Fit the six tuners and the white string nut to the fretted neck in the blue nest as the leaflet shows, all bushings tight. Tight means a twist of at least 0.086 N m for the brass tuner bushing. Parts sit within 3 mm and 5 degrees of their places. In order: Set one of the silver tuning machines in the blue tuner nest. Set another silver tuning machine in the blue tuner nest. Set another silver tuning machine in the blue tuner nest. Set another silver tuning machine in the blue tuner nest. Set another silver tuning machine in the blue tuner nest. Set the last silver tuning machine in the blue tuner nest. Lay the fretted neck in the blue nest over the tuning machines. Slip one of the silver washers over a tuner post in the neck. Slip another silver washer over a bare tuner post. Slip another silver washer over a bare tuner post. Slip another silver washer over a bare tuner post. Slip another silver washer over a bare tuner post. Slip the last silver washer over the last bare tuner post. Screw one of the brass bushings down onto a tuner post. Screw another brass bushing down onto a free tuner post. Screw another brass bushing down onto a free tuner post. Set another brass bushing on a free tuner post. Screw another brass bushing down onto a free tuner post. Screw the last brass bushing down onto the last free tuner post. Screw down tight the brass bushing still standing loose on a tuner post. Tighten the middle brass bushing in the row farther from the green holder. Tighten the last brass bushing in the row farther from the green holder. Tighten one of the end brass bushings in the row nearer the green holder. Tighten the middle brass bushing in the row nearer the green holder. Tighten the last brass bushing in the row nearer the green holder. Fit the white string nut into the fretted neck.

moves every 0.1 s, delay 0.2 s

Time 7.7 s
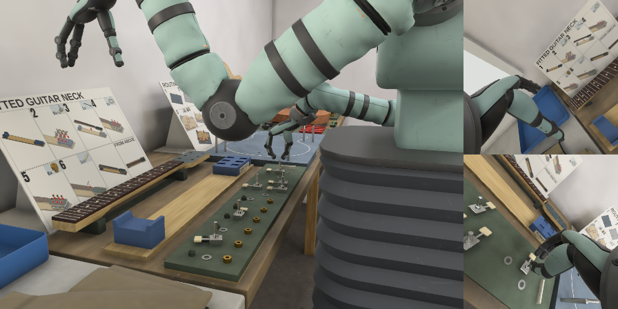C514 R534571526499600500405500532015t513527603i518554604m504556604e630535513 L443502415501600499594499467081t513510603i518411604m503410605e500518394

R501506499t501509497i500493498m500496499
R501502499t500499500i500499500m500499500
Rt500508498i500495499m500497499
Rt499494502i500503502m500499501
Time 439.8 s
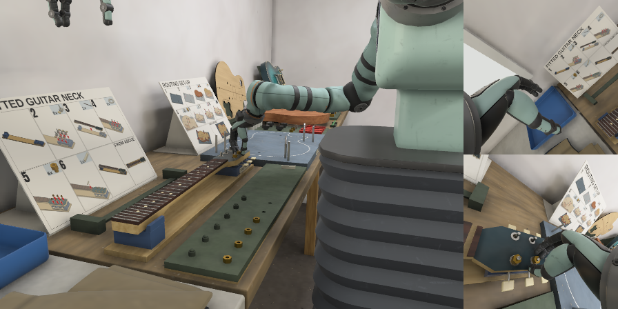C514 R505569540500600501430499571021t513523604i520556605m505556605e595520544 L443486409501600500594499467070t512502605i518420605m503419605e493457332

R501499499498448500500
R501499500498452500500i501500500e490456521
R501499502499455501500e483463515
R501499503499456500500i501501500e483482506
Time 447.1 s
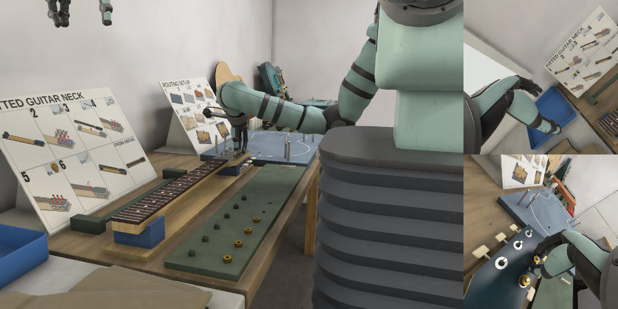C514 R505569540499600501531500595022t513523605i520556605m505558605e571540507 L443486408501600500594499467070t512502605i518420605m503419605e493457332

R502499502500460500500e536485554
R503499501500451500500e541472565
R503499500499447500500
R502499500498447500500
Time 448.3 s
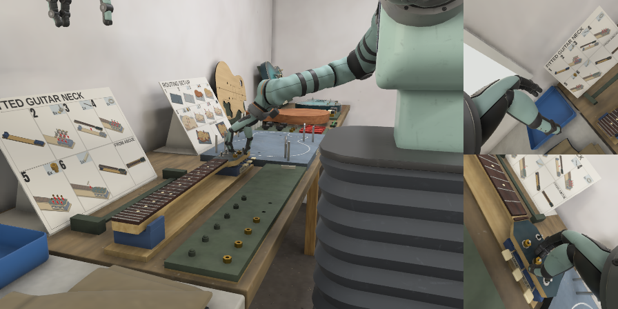C514 R505569539501600500402501481021t513523605i520556605m506557605e595498556 L443486409501600500594499467070t512502605i518420605m503419605e493458332

R500498500499453501500
R500498499498450501500
R500498499499447500500
R500498498500447500500
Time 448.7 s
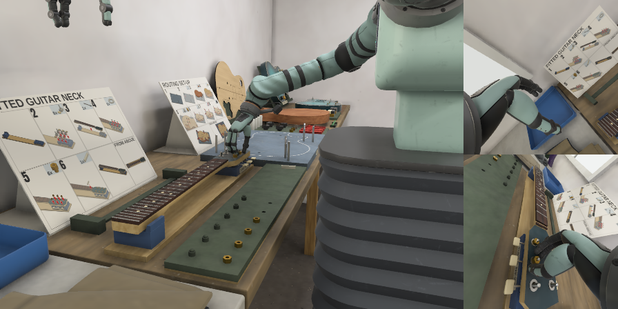C514 R505569539500600500445500416021t513523605i520556605m506557605e585501555 L443486409501600500594499467070t512502605i518420605m503419605e493458332

R500498498500447500500
R500498499501447499500
R500498499501452499500
R501498499501461500500
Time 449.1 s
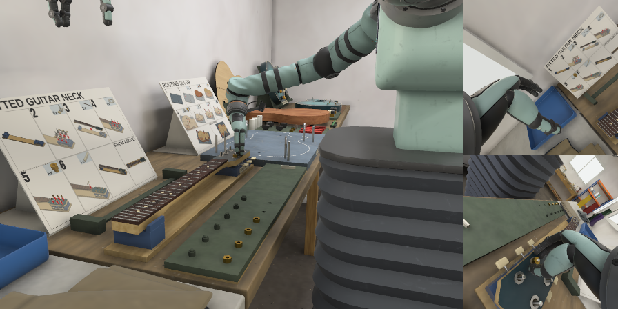C514 R506569539499600499513499401021t513523605i520556605m506557605e565502548 L443486409501600500594499467070t512502605i518420605m503419605e493458332

R501498499501474500500
hold
hold
R502499500
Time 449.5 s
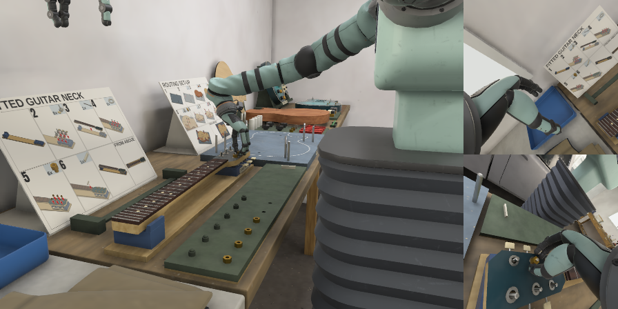C514 R506569539500600499558500419021t513523605i520556605m506557605e557502543 L443486408501600500594499467070t512502605i518420605m503419605e493457332

R502499500500499500500t500505500i500495500m500496500
hold
Rt500505500i500495500m500496500
Rt500505500i500495500m500496500
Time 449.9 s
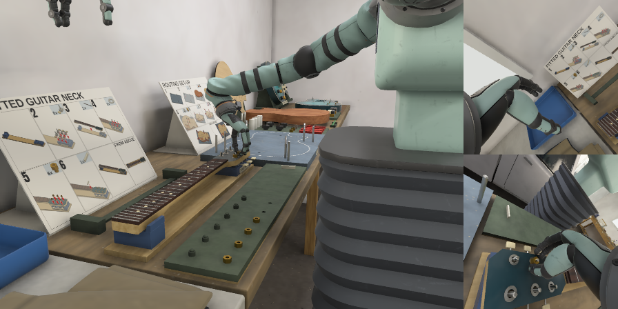C514 R506569539500600500559500419017t513525605i520554605m506555605e557502543 L443486409501600500594499467070t512502605i518420605m503419605e493458332

Rt499500500i500496500m500496500
Rt500501499i500498500m500498500
Rt500505498
Rt501510497i499498499m500499499
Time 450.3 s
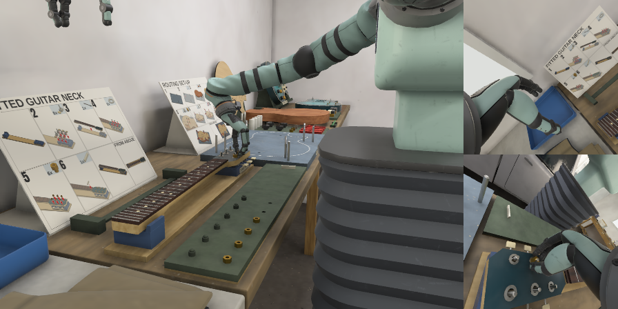C514 R506569539500600500559500419010t513526605i520549606m506550605e557502543 L443486409501600500594499467070t512502605i518420605m503419605e493458332

Rt500507498i499499499m500500499
Ri499498499m500499499
R501498499t500506499i500497499
hold
Rt501507499
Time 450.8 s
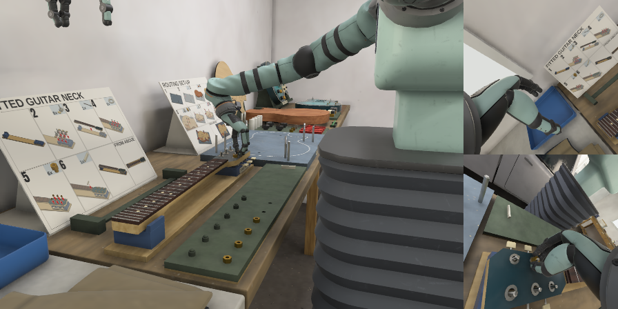C514 R506569539500600500559500419009t513529604i520550605m506550604e557502543 L443486409501600500594499467070t512502605i518420605m503419605e493458332

Rt501507498m499498500
R501498499500502500500i499497499
R501498499500513500500t501508497m500498499
R501498499500525500500i499496498m500498499
R502498499500538500500t501506499i499496499m500500499e526499514
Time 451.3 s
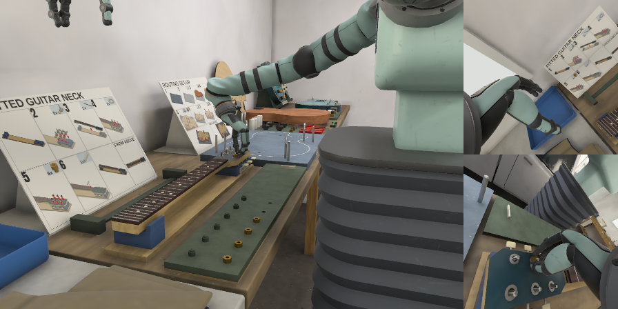C514 R506569539500600500556500417008t513529604i520549605m505549605e558502544 L443486409501600500594499467070t512502605i518420605m503419605e493458332

R502498499500548500500t502506498
R502498499500552500500t503508498
R502499499499553501500t503509497m500499500
R501499499499553501500i499496498m500498500
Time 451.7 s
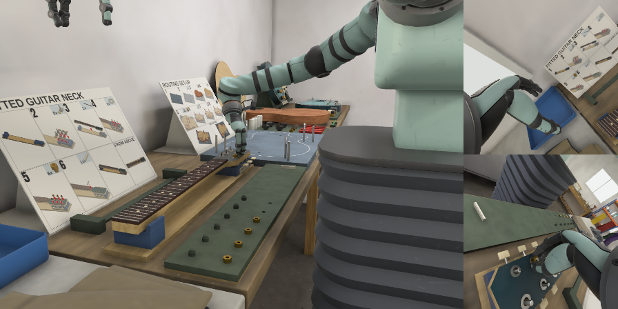C514 R505569539501600500497500400007t511529604i520549605m505549604e574502551 L443486409501600500594499467070t512502605i518420605m503419605e493457332

R501498499500552501500t504509497
R501499499500550501500e529483510
R501499499500547501500e519481508
R501499498500544501500e515494503
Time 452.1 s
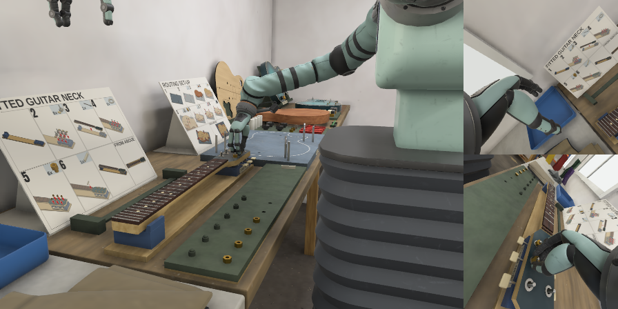C514 R505569540501600500426501433007t512530604i520549605m505549604e590497556 L444486409501600500594499467070t512502605i518420605m503419605e493457332

R501499496499542501500e519521493
R500499496500543501500e518539485
R501499498501548501500e510544479
R500499499501553501500
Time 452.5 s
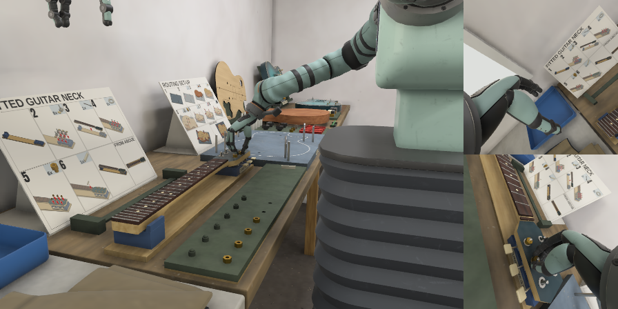C514 R505569539501600499400501494007t511530604i520549605m505549604e598503554 L443486409501600500594499467070t512502605i518420605m503419605e493457332

R500498499501554501500
R500498498501553500500
R499499499501553500500
R499498499501554499500t504508498i499494498m500497498
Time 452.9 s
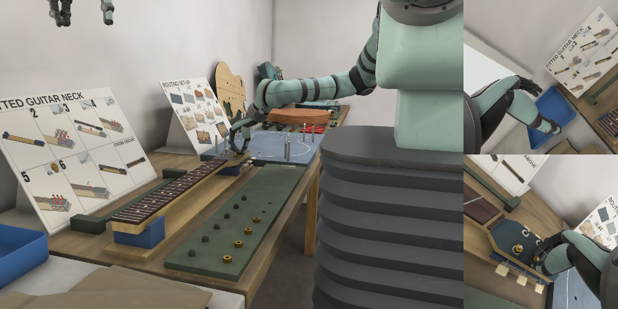C514 R505569540499600498425500567007t512530604i520550605m505549604e594522542 L443486409501600500594499467070t512502605i518420605m503419605e493457332

R500498499501554499500
R500498499502550499500
R500498499502541499500
R500499499502529498500
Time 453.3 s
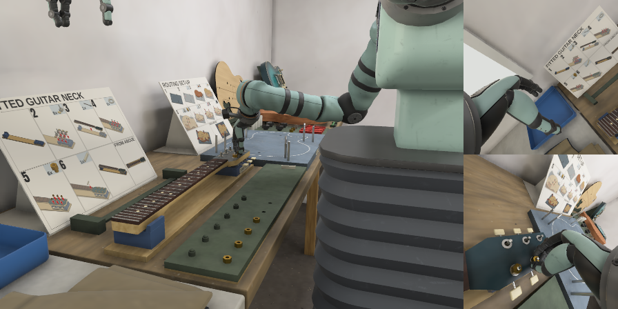C514 R505569540498600498497502600007t512529604i520549605m505548603e578538517 L443486409501600500594499467070t512502605i518420605m503419605e493457332

R501499499501514498500
R501498499501504499500
Rt505507498i499495499m500499500
Rt503505498i499496499
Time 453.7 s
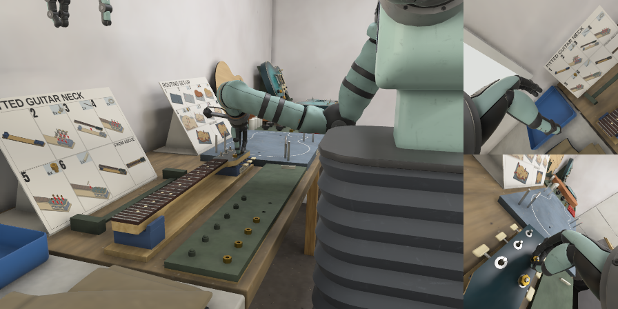C514 R506569540499600500532500595007t512530604i520549605m505548603e570540506 L443486408501600500594499467070t512502605i518420605m503419605e493457332

Rt502504499i499497499
Rt500501500i500499500m500500499
Rt499500500i500500499
R501499500t500499500i500501500m500501500
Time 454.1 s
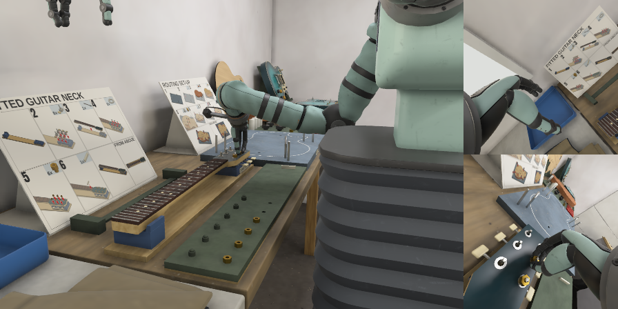C514 R505569540500600501532500595009t512528604i520550605m505549603e570540506 L443486408501600500594499467070t512502605i518420605m503419605e493457332

Rt500498499i500502499m500502500
Rt501497500i500503500m500503500
Rt501494500i500505500m500506501
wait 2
Rm500502501
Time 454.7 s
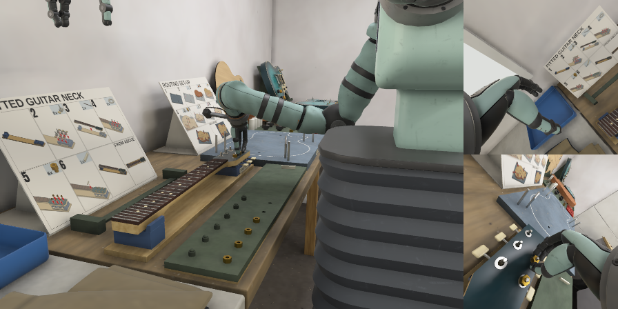C514 R505569540500600501532500595017t513524604i520554605m505553604e570540506 L443486408501600500594499467070t512502605i518420605m503419605e493457332

hold
Rm500501501
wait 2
R501497500
R501495500
R501493500500499500500
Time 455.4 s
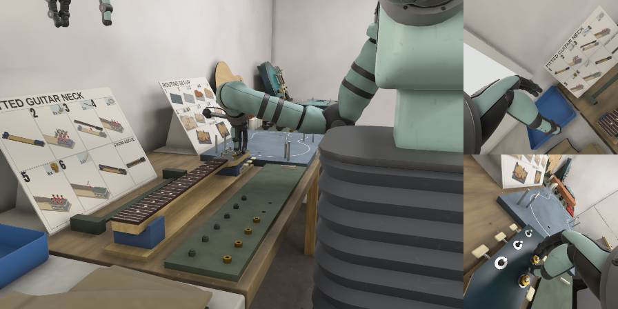C514 R506569540500600501532500595022t513522604i520556605m505556605e570540506 L443486408501600500594499467070t512502605i518420605m503419605e493457332

R501491500500497500500i500501500m500501500
R502489498500494500500
R502489495500491500500
R502491489500487500500
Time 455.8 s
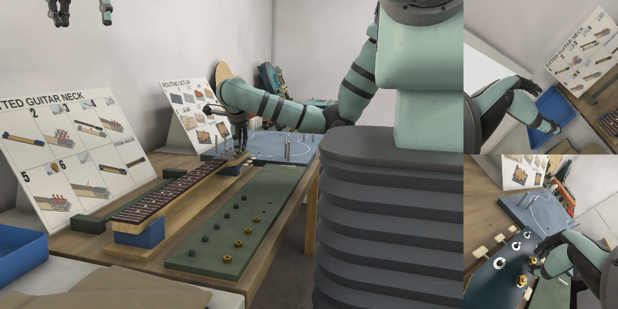C514 R505566540500600500529500596022t513522604i520557605m505557605e570540506 L443486408501600500594499467070t512502605i518420605m503419605e493457332

R502494484500485500500
R503496480500484500500
R503497477500483500500
R502498474499482500500
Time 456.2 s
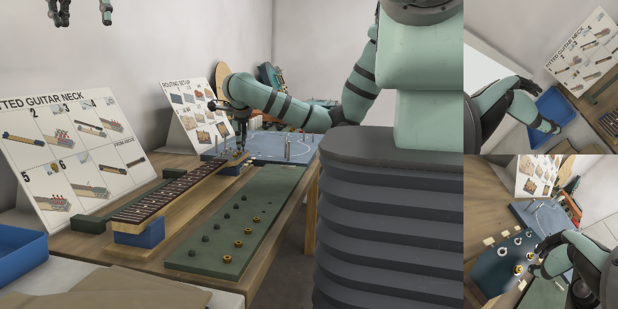C514 R506563534500600501509499600023t513522604i520557605m505557605e576541507 L443486408501600500594499467070t512502605i518420605m503419605e493457332

R503498474499482500500
R503498474499483500500
R503499474500483500500e510499510
R503499475500483500500e508497513
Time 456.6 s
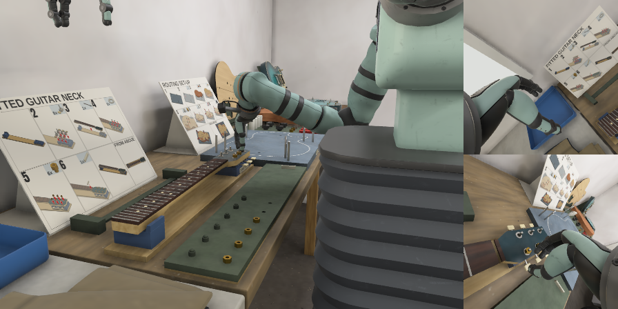C514 R507562522499600501481499598023t513522604i520557605m505557605e582542509 L443486408501600500594499467070t512502605i518420605m503419605e493457332

R503499475499483500500t500499500e507497512
R503498475499483500500
R503498475499483500500
R502499475499483500500
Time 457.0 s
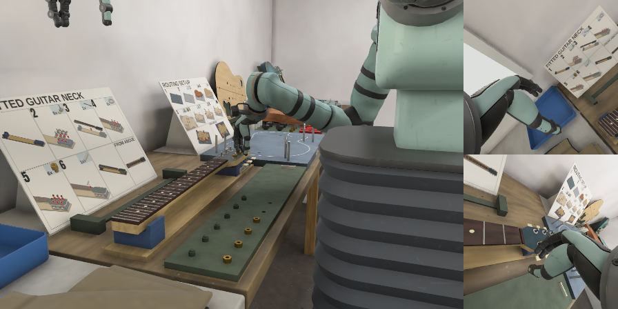C514 R507562511499600501456499590023t513522604i520557605m505557605e585541514 L443486408501600500594499467070t512502605i518420605m503419605e493457332

R502499474499483500500
R503498474499483500500e498494513
R503498475499482500500
R502499475499482500500
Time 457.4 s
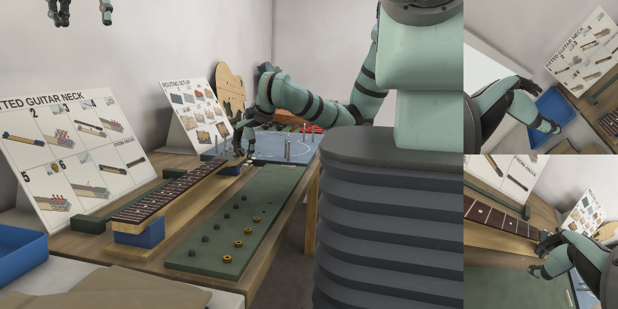C514 R508562499499600500434499575023t513521604i520557605m505557605e585539518 L443486408501600500594499467070t512502605i518420605m503419605e493457332

R502501475500483500500
R502501475500483500500
R503502476499483500500
R503503477499483500500e492491512
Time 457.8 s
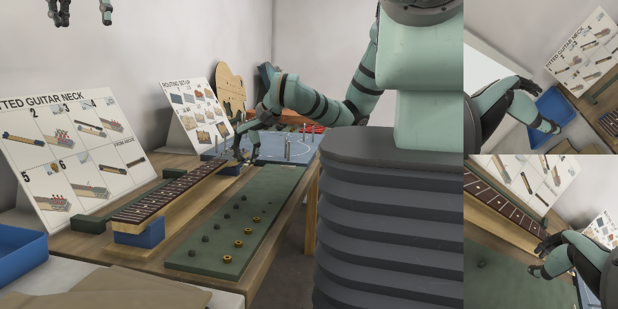C514 R509563487499600501416499554023t513521604i520557605m505557605e583537522 L443486408501600500594499467070t512502605i518420605m503419605e493457332

R502502477499482500500e490490511
R502502477499482500500e490492508
R503503477499483500500e489493507
R503503476499483500500e489493505
